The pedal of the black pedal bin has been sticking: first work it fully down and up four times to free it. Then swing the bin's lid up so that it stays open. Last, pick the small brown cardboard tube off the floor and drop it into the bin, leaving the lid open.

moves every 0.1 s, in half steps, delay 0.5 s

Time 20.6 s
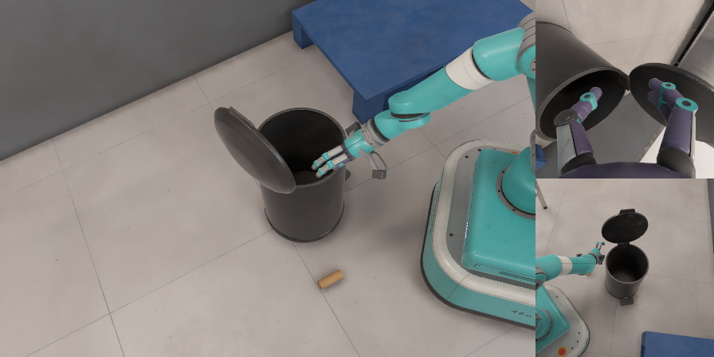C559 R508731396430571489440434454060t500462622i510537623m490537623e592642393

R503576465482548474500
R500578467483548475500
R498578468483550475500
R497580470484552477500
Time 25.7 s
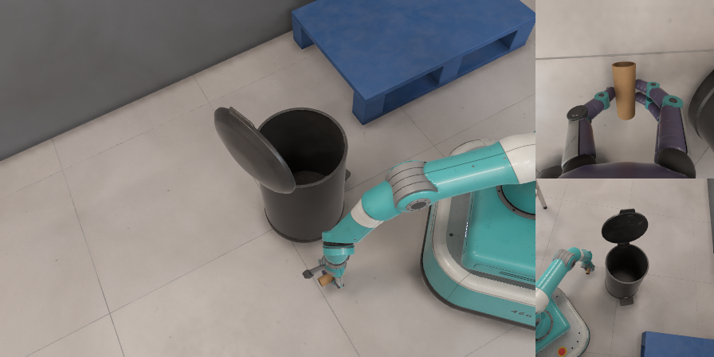C559 R508824367494600497455499589022t500482622i510518623m490518623e548713374

R512448509500504497500
R517422515499506496500
R523406520499506496500
R526396520499506496500
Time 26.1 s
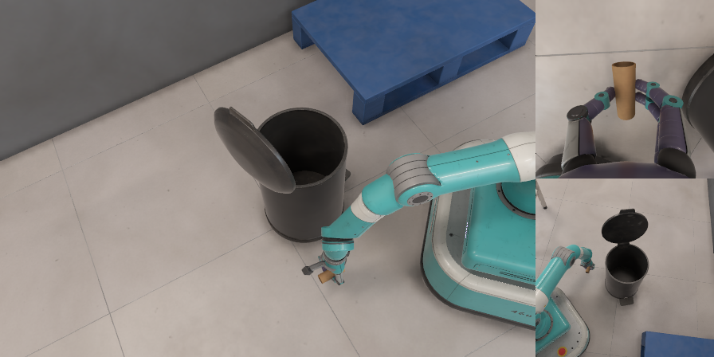C559 R509820367494600497455500589022t500482622i510518623m490518623e548709374

R527394522500506497500
R527394522500508497500
R526394523500508497500
R527396525499508498500
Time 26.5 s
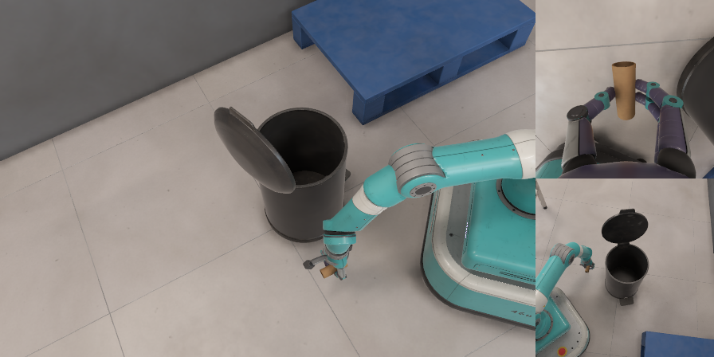C559 R511811368496600497457501590022t500482622i510518623m490518623e549699375

R525396529498508501500
R522396531498508501500
R519396534498508501500
R515398539500508503500
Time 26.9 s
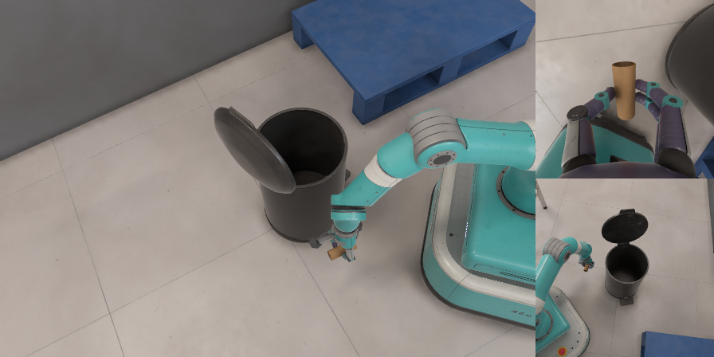C559 R516789373497600497461501592021t500482622i510518623m490518623e555677379

R507400545500510503500
R498404552500510503500
R487408558502512503500
R472420565503514500500
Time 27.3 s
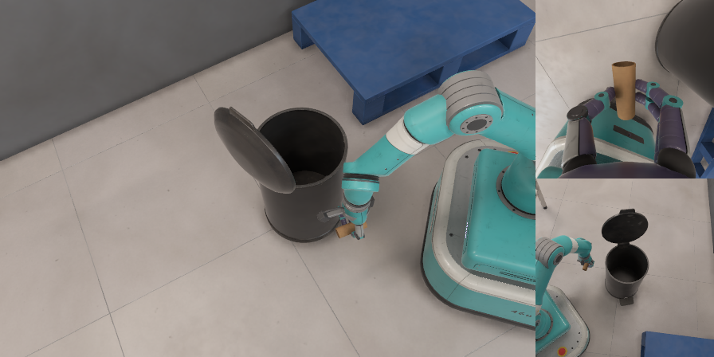C559 R521767379495600496467502594021t500482622i510518623m490518623e566660383

R457434572503514500500
R448452576504514499500
R444466574504512499500
R441480571504512499500
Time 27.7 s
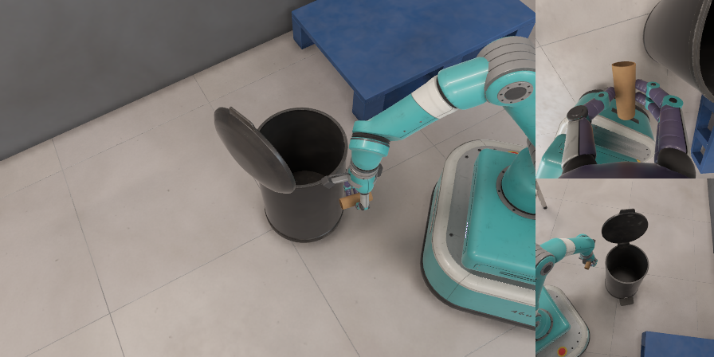C559 R523746388492600496473502596021t500482622i510518623m490518623e579648388

R445488569504512499500
R447498565504512499500
R448508563504510499500
R451526564506510501500
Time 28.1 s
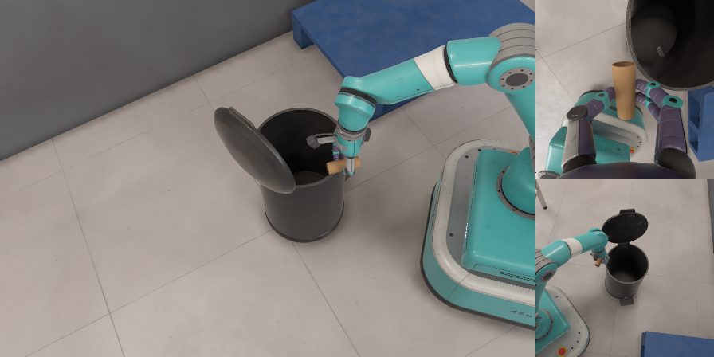C559 R515732402491600499483500598021t500482622i510518623m490518623e580648393

R455544563506512501500
R469570552504510499500
R481590538504506499500
R492588519
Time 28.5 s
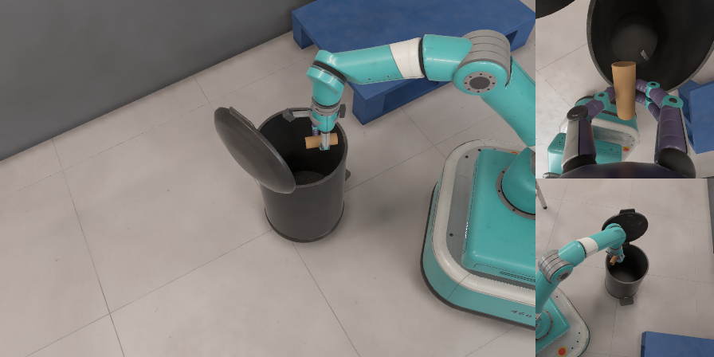C559 R504729417492600502491498600021t500482622i510518623m490518623e570657400

R497572505
R500552497
R500538497
R500520497
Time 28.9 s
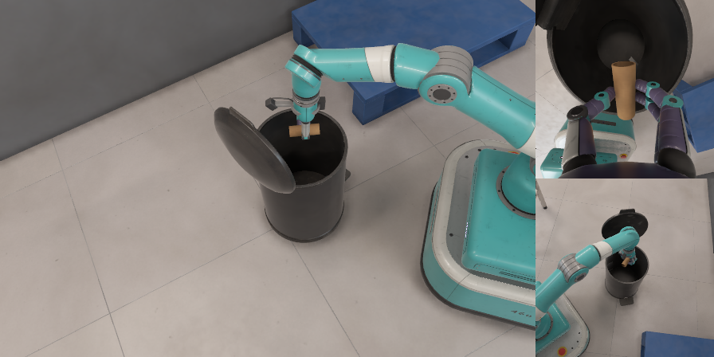C559 R495738430494600505499495600021t500482622i510518623m490518623e560672406

R500506500t500512496i500489496
hold
R500500500
Rt500509497i500492497m500492498
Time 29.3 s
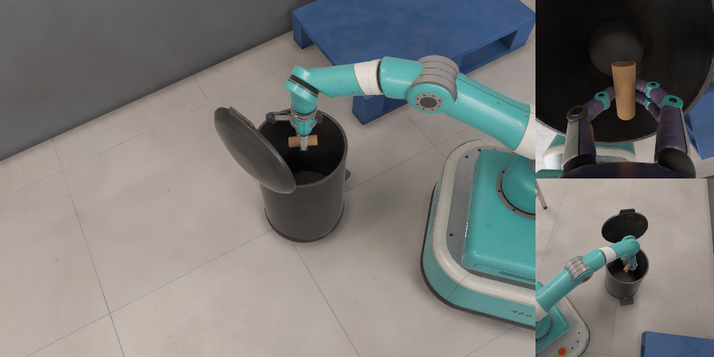C559 R494753432494600506500494600021t500482622i510518623m490518623e557679408

Rt500503499i500497499m500497499
R500498500t500499500i500501500m500501500
R500496500t500498500i500502500m500502500
R500492500t500497500i500504500m500504500
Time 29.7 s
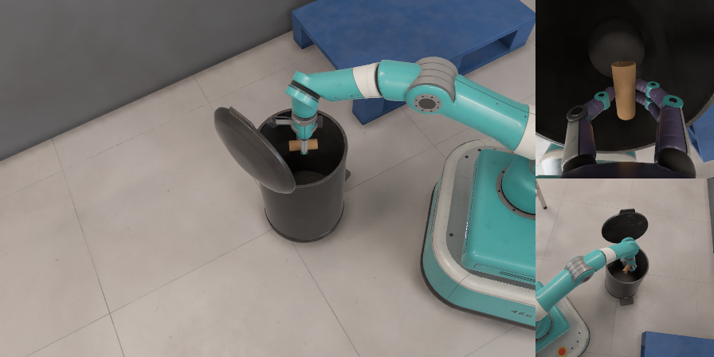C559 R494756432494600506500494600021t500482622i510518623m490518623e557679408

R500476500t500496500i500504500m500504500
R501456502t500488500i500512500m500512500
R508428501t500481500i500519500m500519500
R518408504t500475500i500525500m500525500
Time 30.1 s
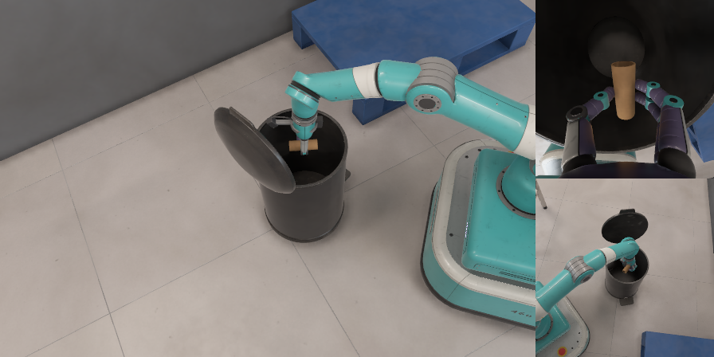C559 R494756432494600506500493600024t500481622i510519623m490519623e557679408

R532402508
R544410511
R555424512
R561438513499500498500
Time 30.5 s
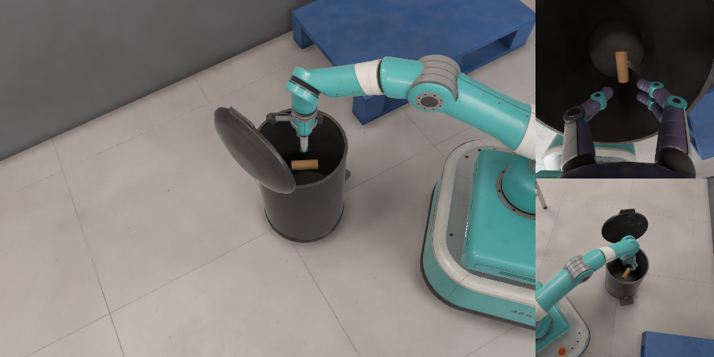C559 R494751432494600507500493600034t500476622i510524623m490524623e558677408

R550458512
R535474508
R518490504
hold
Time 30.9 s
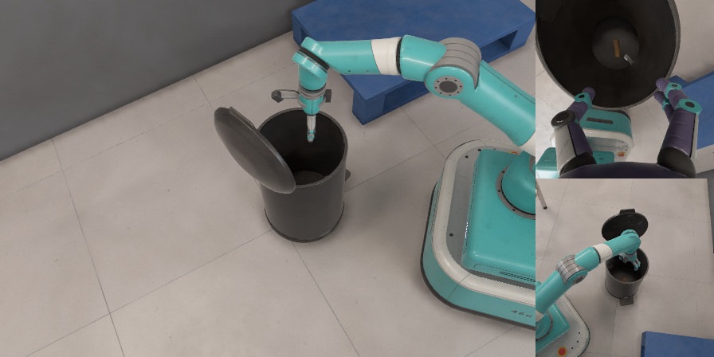C559 R500731433493600507500493600080t500452622i510547623m490547623e565665407

hold
hold
hold
hold
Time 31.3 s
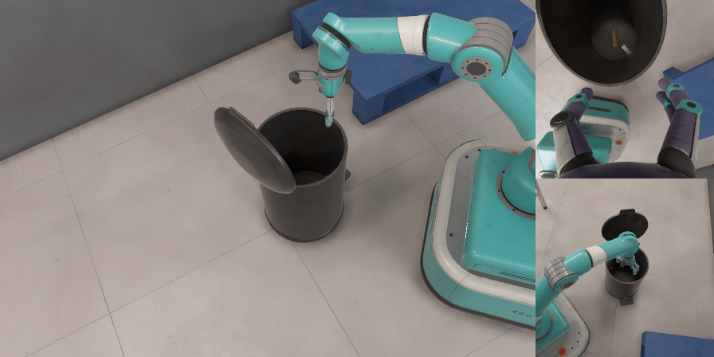C559 R510722436493600506500494600083t500451622i510548623m490548623e574656406

hold
hold
hold
hold
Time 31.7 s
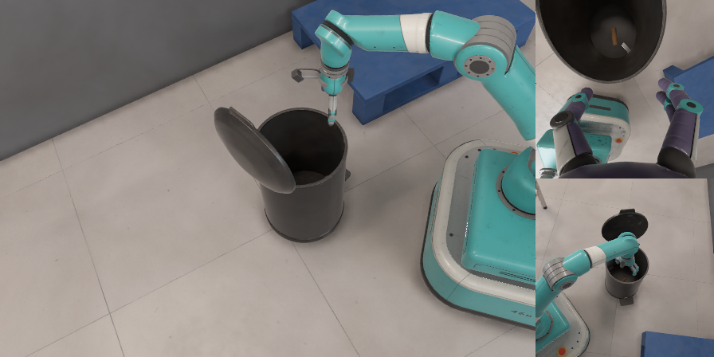C559 R511721436494600506500494600083t500451622i510548623m490548623e575655406

hold
hold
hold
hold
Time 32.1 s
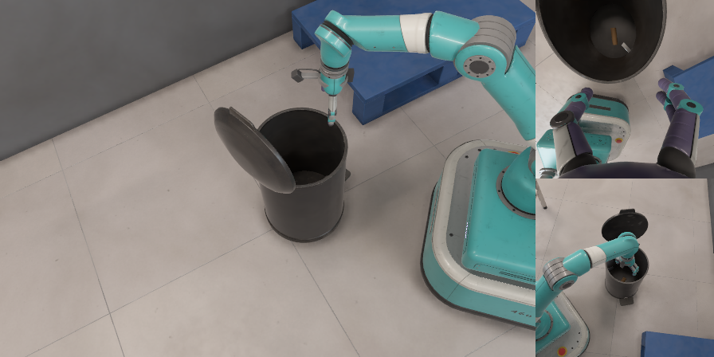C559 R511721436494600506500494600083t500451622i510548623m490548623e575655406

hold
hold
hold
hold
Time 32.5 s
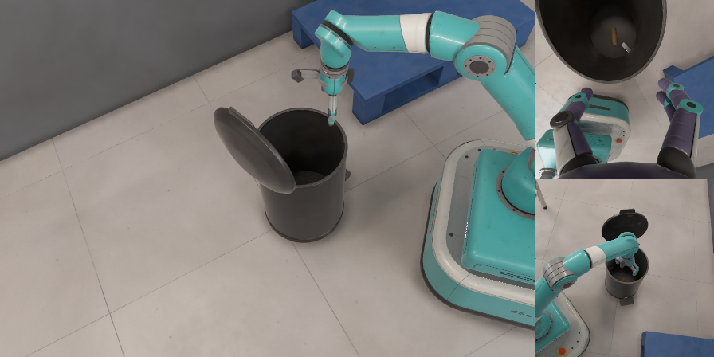C559 R511721436494600506500494600083t500451622i510548623m490548623e575655406

hold
hold
hold
hold
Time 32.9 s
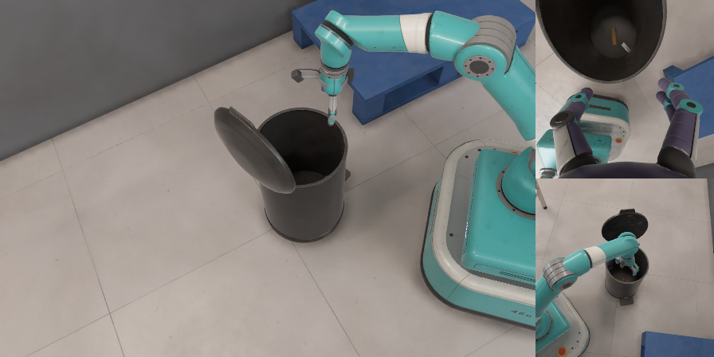C559 R511721436494600506500494600083t500451622i510548623m490548623e575655406

done
